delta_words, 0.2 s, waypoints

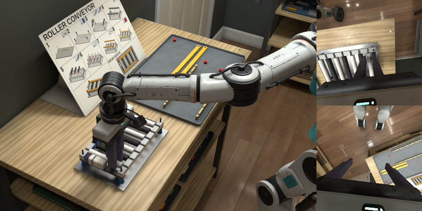R 446 629 1385, 0 100 0, -86 0 -51, 128. L -83 853 768, 0 100 0, -47 0 -88, 21. Base. Camera 1732, 3 64 76, 100 -4 0

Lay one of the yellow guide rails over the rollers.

R right 0 L right 4 up 19 away 9 tipaway 0 B500500500
